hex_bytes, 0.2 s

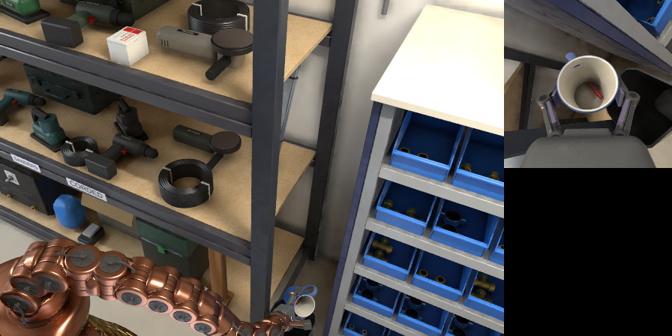R 185 1409 880, 61 33 72, 18 83 -53, 77. Camera 1919, 1 67 74, 100 -1 0

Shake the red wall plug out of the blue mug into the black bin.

7D87FC80A80A7FF9C74B9
